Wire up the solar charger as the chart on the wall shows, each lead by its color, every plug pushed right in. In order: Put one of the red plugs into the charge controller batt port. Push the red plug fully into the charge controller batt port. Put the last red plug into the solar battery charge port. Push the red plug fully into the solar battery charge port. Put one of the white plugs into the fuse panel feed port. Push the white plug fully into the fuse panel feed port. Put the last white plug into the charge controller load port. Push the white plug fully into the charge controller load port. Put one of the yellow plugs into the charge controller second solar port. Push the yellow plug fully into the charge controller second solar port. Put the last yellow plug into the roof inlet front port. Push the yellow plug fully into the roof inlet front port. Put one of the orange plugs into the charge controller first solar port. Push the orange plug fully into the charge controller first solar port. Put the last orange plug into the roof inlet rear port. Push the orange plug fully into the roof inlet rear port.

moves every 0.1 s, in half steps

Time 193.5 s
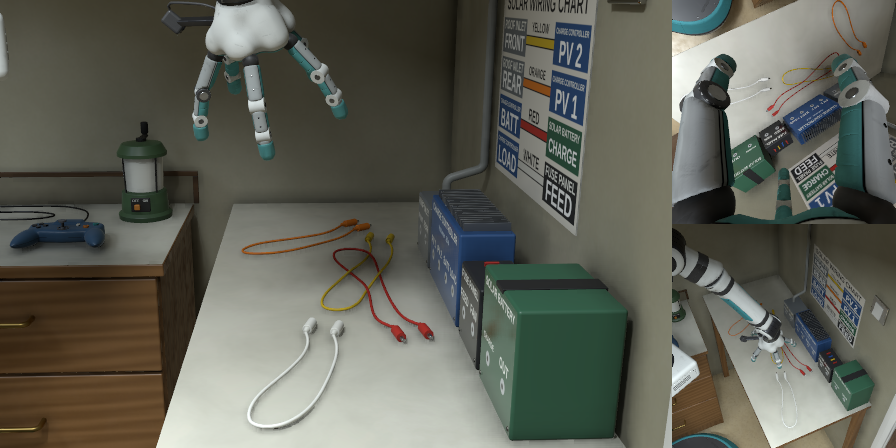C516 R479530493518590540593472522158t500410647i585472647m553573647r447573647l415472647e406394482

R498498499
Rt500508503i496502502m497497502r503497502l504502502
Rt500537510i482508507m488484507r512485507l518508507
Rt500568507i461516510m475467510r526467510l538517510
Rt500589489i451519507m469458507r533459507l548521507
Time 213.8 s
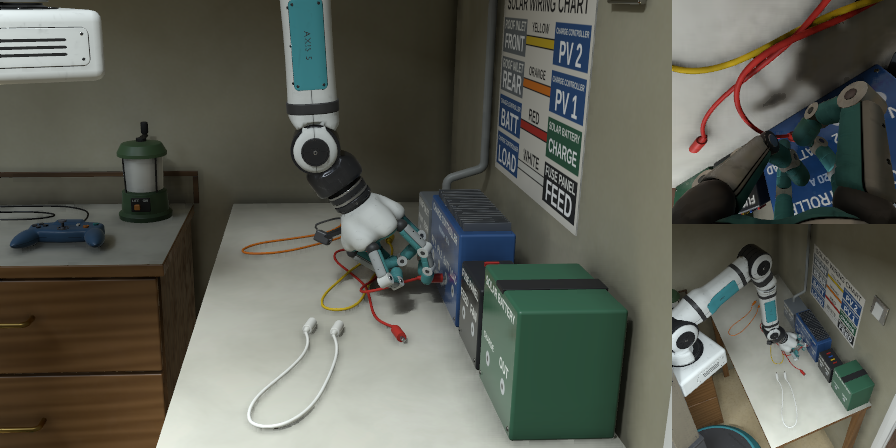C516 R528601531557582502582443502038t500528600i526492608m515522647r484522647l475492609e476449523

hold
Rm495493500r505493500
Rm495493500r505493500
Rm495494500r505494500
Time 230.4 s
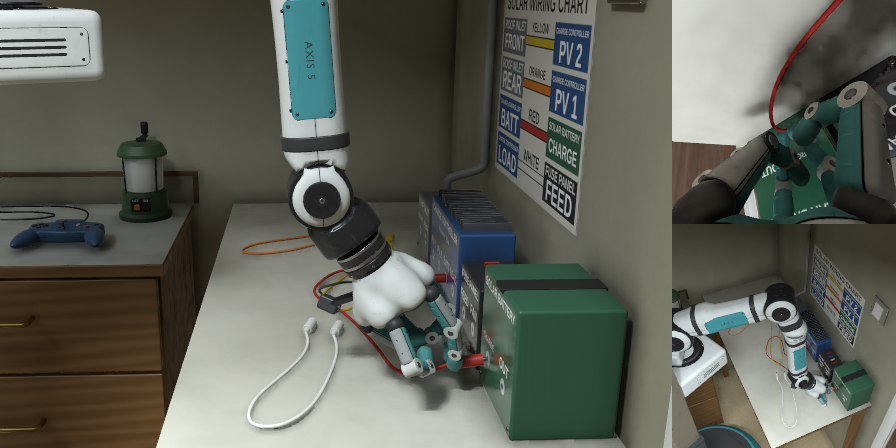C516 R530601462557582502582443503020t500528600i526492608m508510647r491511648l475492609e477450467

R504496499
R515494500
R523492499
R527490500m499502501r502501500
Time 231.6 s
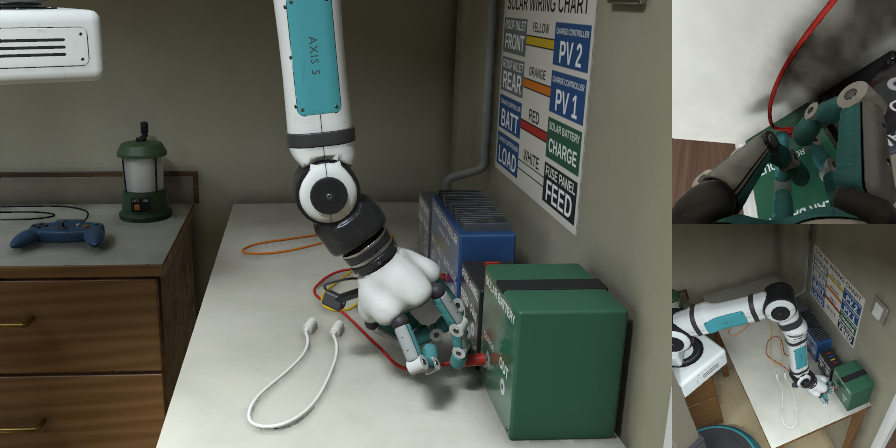C516 R532600462557582502582443503025t500528600i526492608m511518651r490508647l475492609e477449467

Rr507509501
Rr508511501
Rm499501498r501511500
Rm501505499r500510500
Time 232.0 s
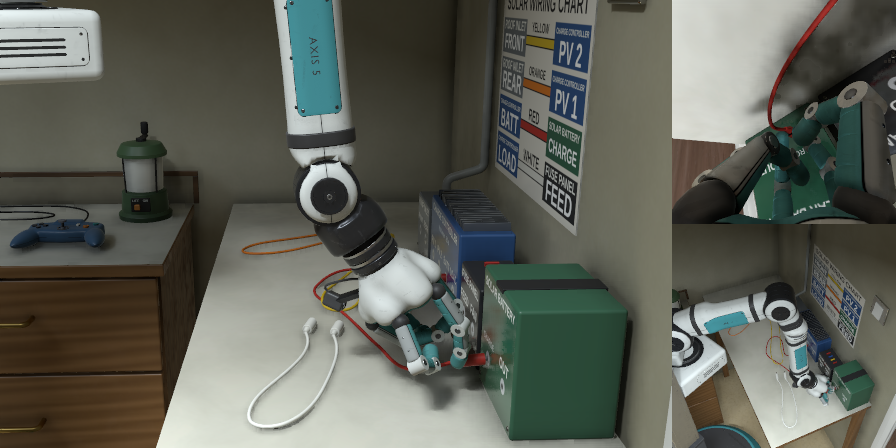C516 R532600461557582502582443503025t500528600i526492608m512516649r490509645l475492609e477449467

Rm503508500r500510500
Rm504509501r499509500
Rm504508503r498509500
Rm501500502r496508500
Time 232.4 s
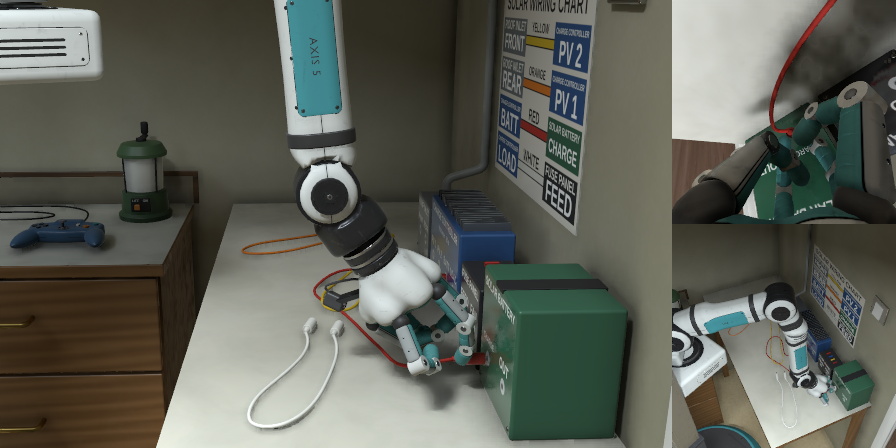C516 R532600461557582502582443503036t500528600i526492608m516525650r489517644l475492609e477449467

Rm499496500r492509503
Rm498495498r494505503
Rm500498497r498502503
hold
R498498501m501501498
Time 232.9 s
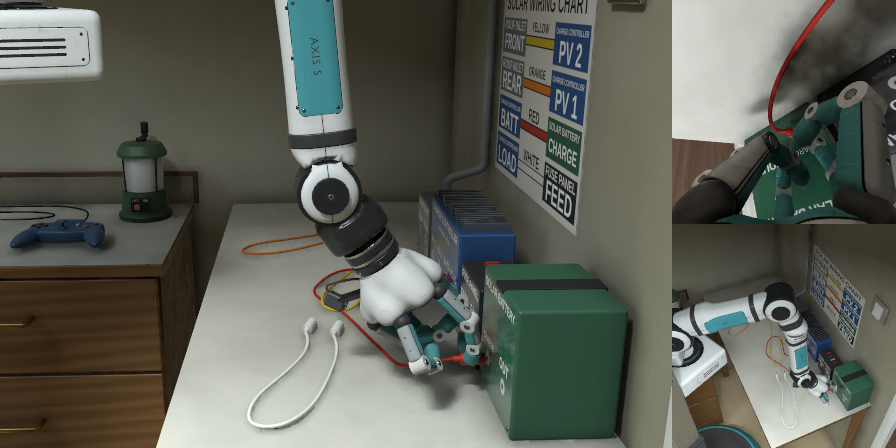C516 R532600462557582502582443503038t500528600i526492608m515521647r484522647l475492609e477449467

hold
hold
R490502503
R483506505
R487504504
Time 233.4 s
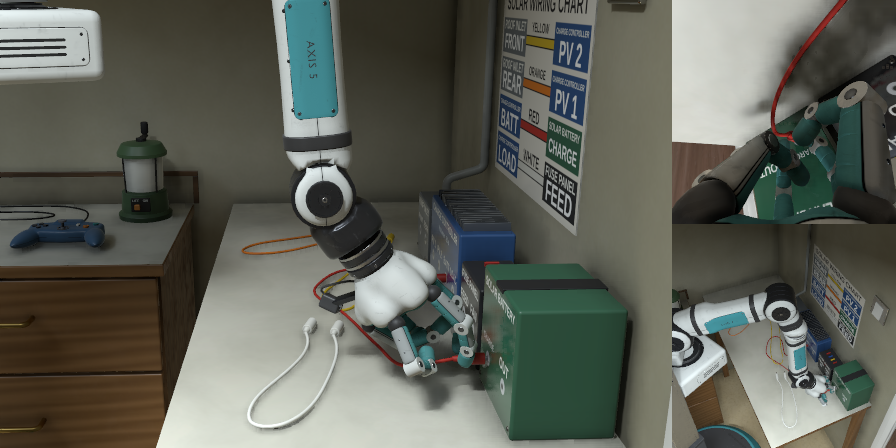C516 R530601462557582502582443503038t500528600i526492608m515521647r484522647l475492609e477450467

Rr501500500
hold
hold
Rm495493500r505493500
hold
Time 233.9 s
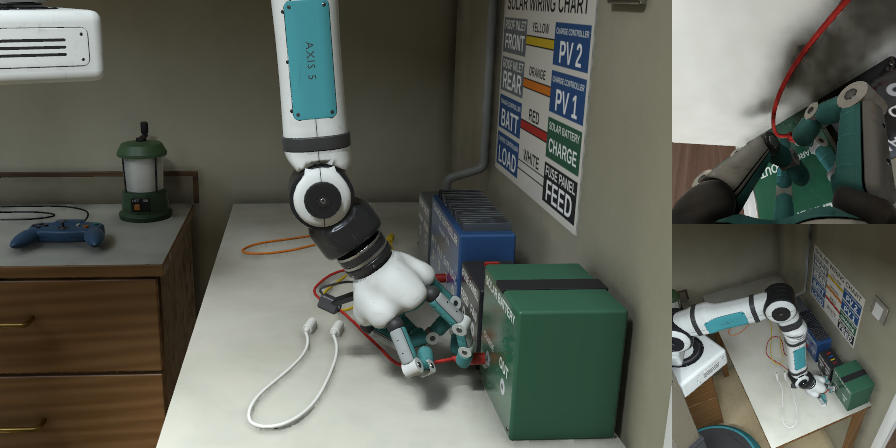C516 R530601462557582502582443503036t500528600i526492608m515520647r485521647l475492609e477450467

Rm495493500r505493500
Rm495493500r505494500
Rr506495500
Rm495494499r507495499
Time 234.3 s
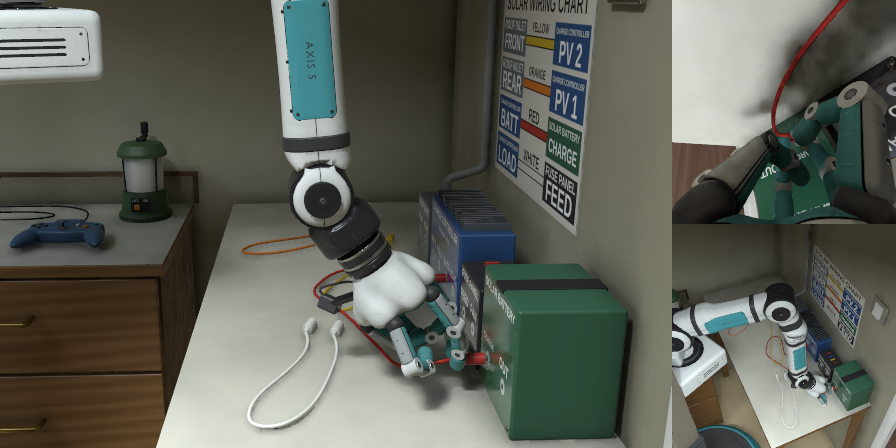C516 R530601462557582502582443503025t500528600i526492608m510512648r489513648l475492609e477450467

Rm494493497r509495499
Rm491491495r511494496
Rm489491493r513493493
Rm488493492r512496494
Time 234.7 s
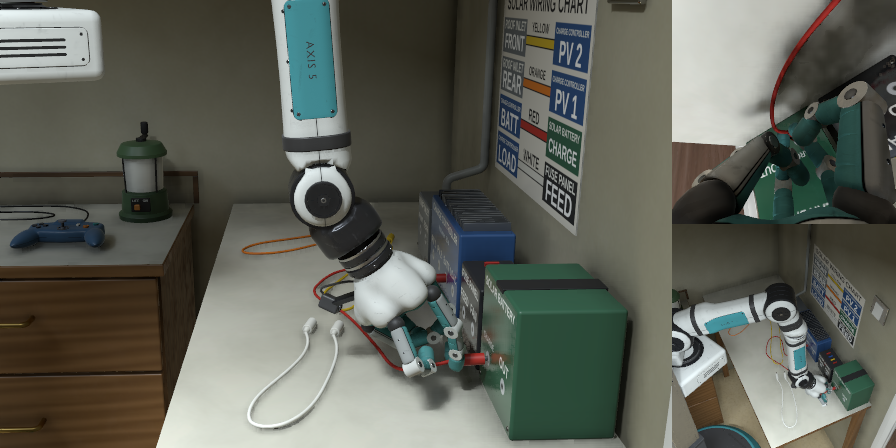C516 R531601462558582502582442503020t500528600i526492608m509509648r491510649l475492609e477450467

Rm488496493r511500495
hold
hold
R502496499
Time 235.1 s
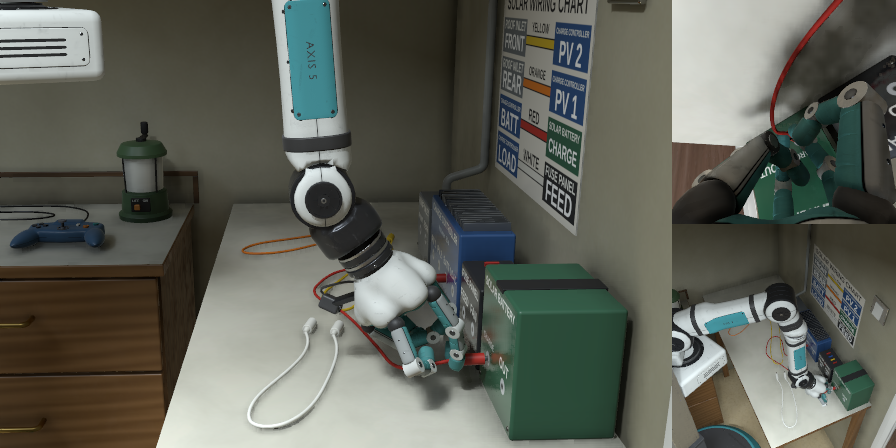C516 R531601462558582502582442503021t500528600i526492608m509510647r491511648l475492609e477450467

R510494497
R518492497
R522490497500500500500
R527488500
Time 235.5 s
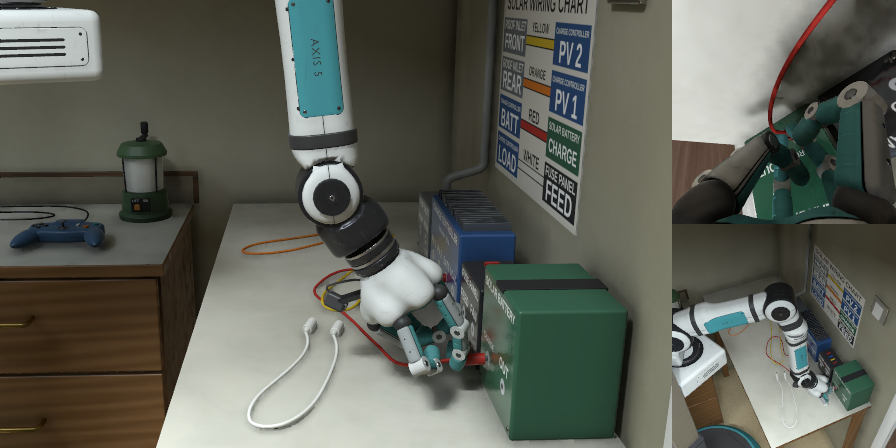C516 R532600462557582502582443503016t500528600i526492608m509504644r491504645l475492609e477449467

R532488501m498508503r502507502
R529490500m496516506r504516505
R523492499m498519507r501520507
R518490499m500522508r500522508
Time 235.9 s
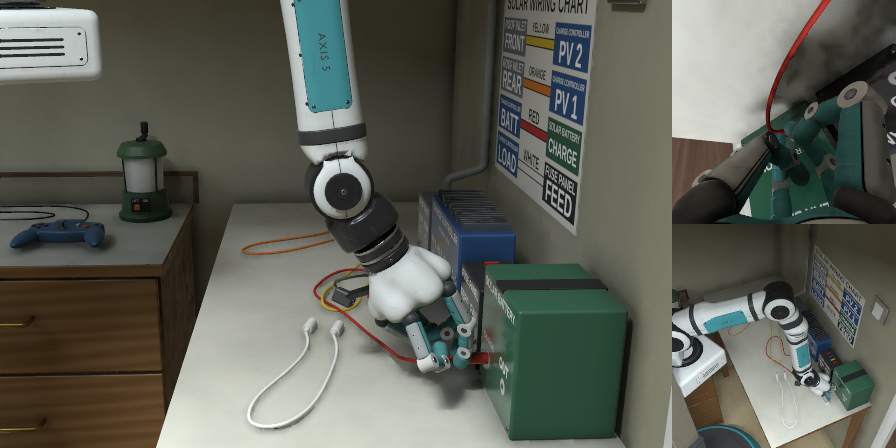C516 R534599462556583502583444502015t500528600i526492608m508502644r490502644l475492609e477449468

R516492499m500522508r500522508
R501498498m500523507r500523507
R489502497
R491502498
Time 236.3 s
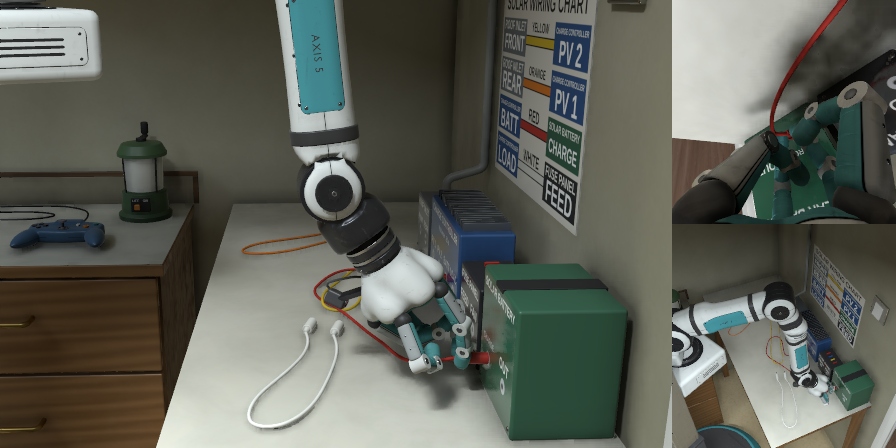C516 R532600462556583502583444503025t500528600i526492608m510514648r489512648l475492609e476449467

Rm497495498r506497498
Rm495488495r509491495
Rm495490495
Rm496496498r506497498
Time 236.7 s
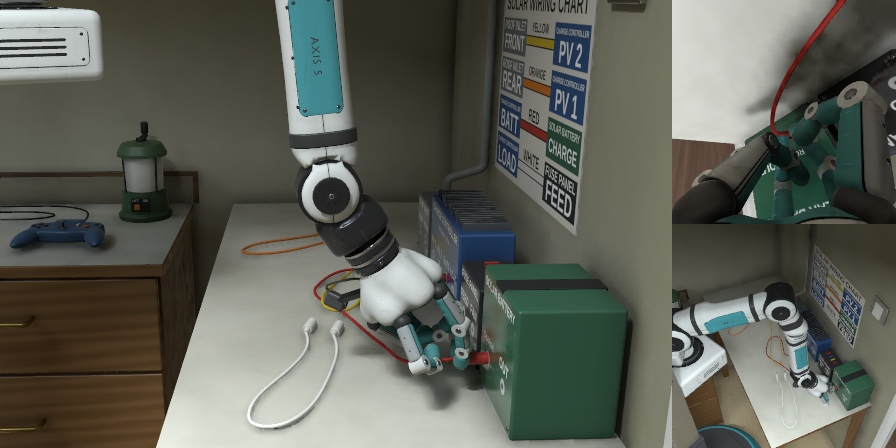C516 R532600462557582502582443503020t500528600i526492608m510509647r491509647l475492609e477449467

Rr505500499
Rm505506500r496507500
Rm505506500r496507500
Rm505506500r496507500
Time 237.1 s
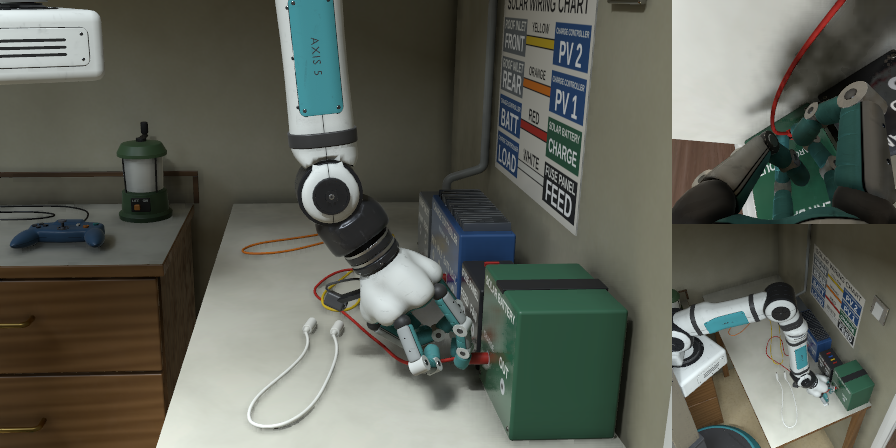C516 R532600462557582502582443503026t500528600i526492608m513512647r488512647l475492609e477449467

Rm505507500r496507500
Rm505507500r495507500
Rm503506500r496506500
Rm500504500
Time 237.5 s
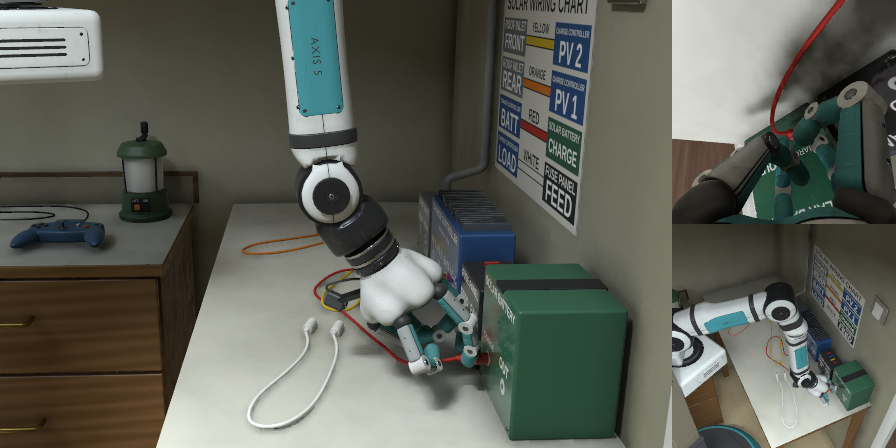C516 R532600462557582502582443503038t500528600i526492608m518520647r483520647l475492609e477449467

Rm499503500r500503500
hold
hold
R494490500
R490482501
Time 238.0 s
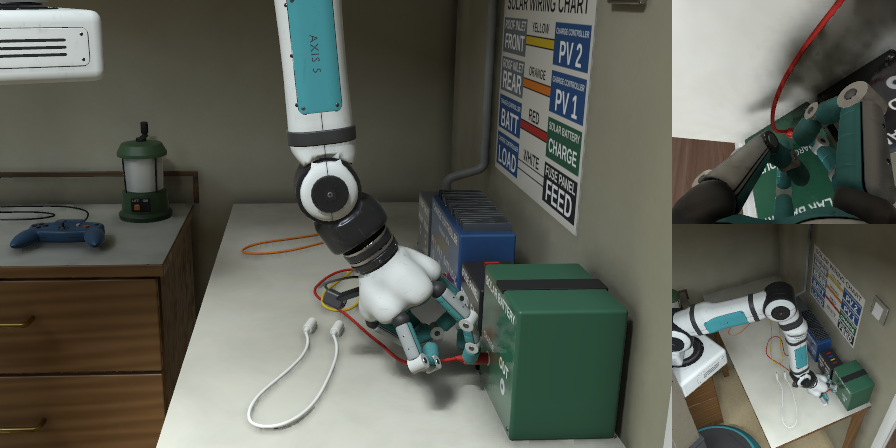C516 R532599462557582502582443503040t500528600i526492608m517523647r483523647l475492609e476448467

R485472505500496500500
R476466509500490500500
R467464521500480500500
R460468533502470499500
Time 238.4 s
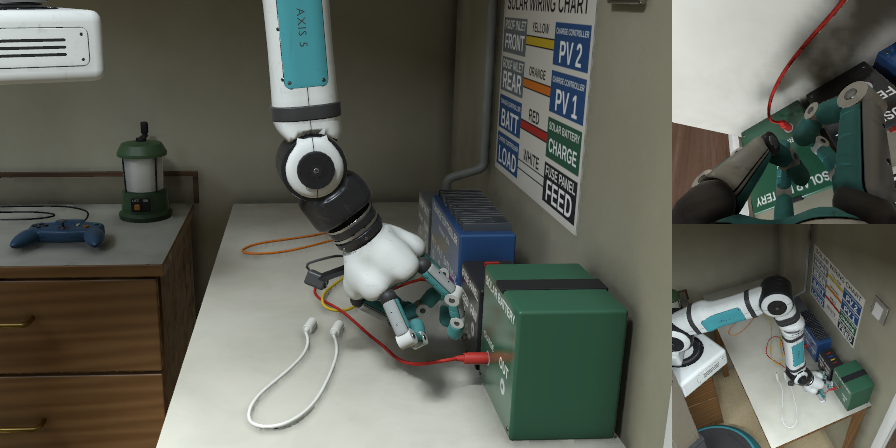C516 R526592465556582508581443512041t500528600i526492608m517523647r483523647l475492609e474442466

R456478549502458499500
R453486560500448500500
R451492565500442500500
R453496566502440499500
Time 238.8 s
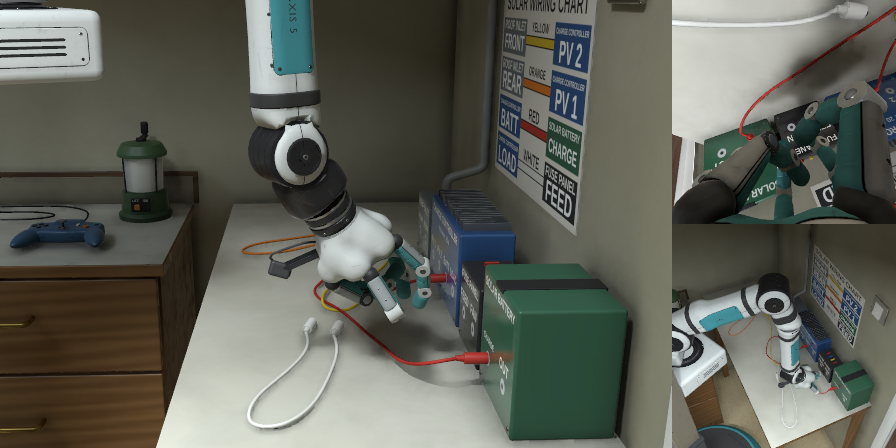C516 R516590478549582528571443542041t500528600i526492608m517523647r483523647l475492609e471438466

R453502566502440499500
R454508568502442499500
R456512570500442500500
R458514569500442500500
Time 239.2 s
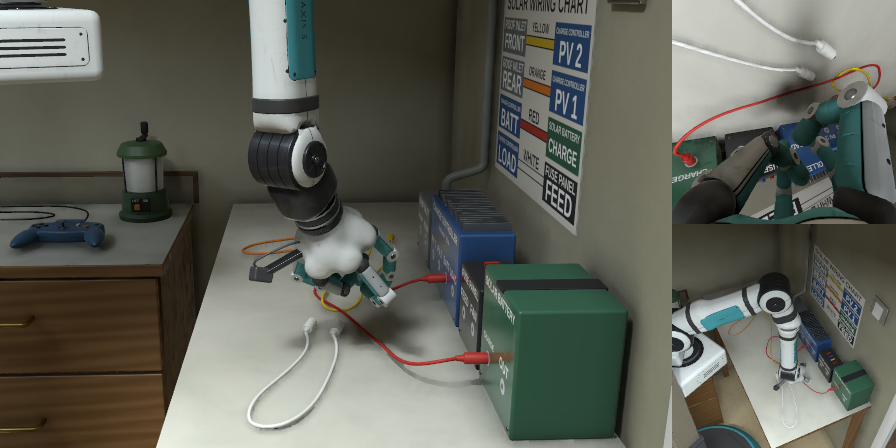C516 R506592493533582547547443568040t500528600i526492608m517523647r483523647l475492609e473439468

R463514563501448502500
R468512553502456501500
R476508539502468499500
R484504524500478500500
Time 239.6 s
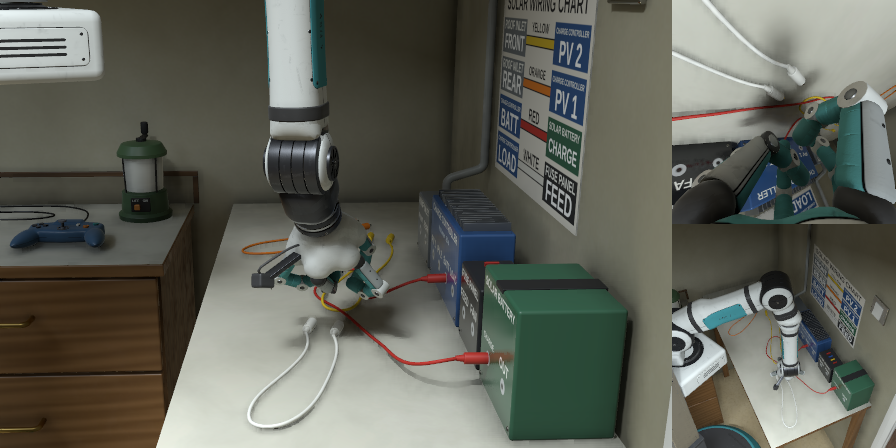C516 R500594504518582554525443578041t500528600i526492608m517523647r483523647l475492609e476442473

R491500511
hold
hold
R498498501
R498500501
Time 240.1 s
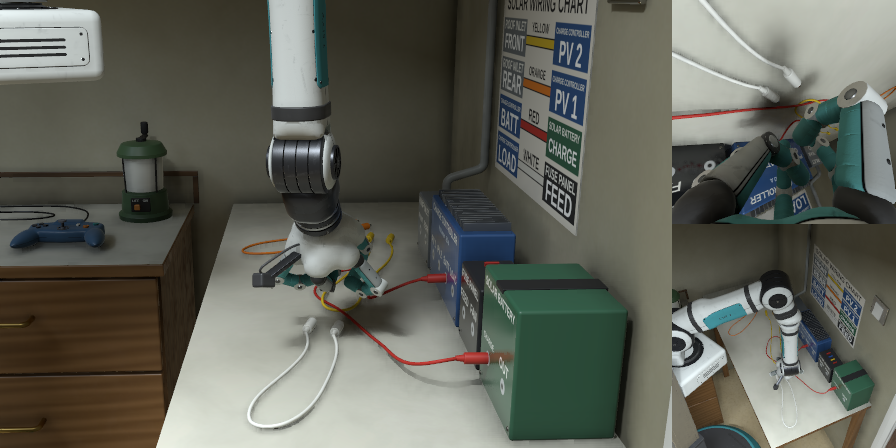C516 R499594505516582555524443579040t500528600i526492608m517523647r483523647l475492609e476442474

R496512495500498500500
R494526487
R491542478502498499500
R490552474501496498500
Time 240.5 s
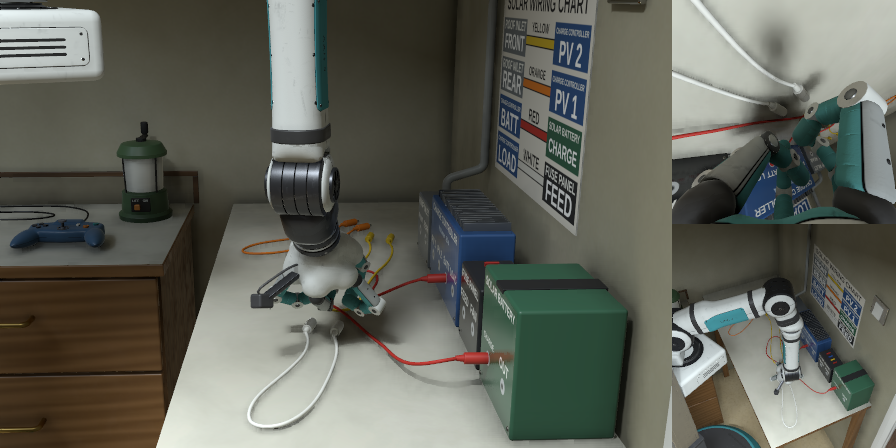C516 R498602502515582556522442579041t500528600i526492608m517523647r483523647l475492609e477448471

R492550480
R494540487
R496528495498500501500
R498516499
